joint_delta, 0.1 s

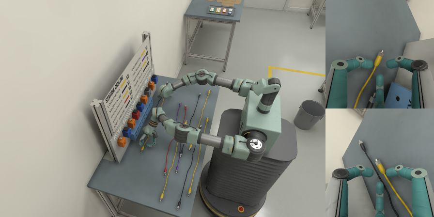R joints 90 15 -115 52 98 -105 -32, 689 -316 33, 20 -65 -73, -22 70 -68, 32, tips 0 -24 133, 21 12 133, -20 12 132. L joints 90 3 -116 51 104 -110 -24, 679 198 32, 24 64 -73, 27 68 68, 34, tips 0 25 132, 21 -12 133, -22 -12 132. Torso joints 281. Base. Camera 265 911 1299, 23 -62 -75, -95 -31 -3

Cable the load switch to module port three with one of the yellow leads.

R504504499512504495508501t500500500i500500500m499500501 L504505499513503496508500t500500500i500500500m501499501 B500500500
